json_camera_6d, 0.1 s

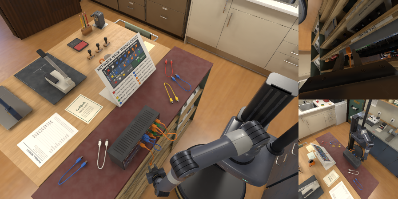R 18 430 1304, -23 -23 94, -94 29 -16, 27. Base. Camera 2005, 0 -58 -82
{"arm": {"position": [0.018, 0.430, 1.304], "rotation": [0.235, 0.929, 0.287, -0.944, 0.289, -0.161], "gripper": 0.027}, "base": [0.000, 0.000, 0.000]}

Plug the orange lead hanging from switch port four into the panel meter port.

{"arm": {"position": [0.017, 0.428, 1.309], "rotation": [0.232, 0.928, 0.291, -0.945, 0.286, -0.157], "gripper": 0.027}, "base": [0.000, 0.000, -0.001]}
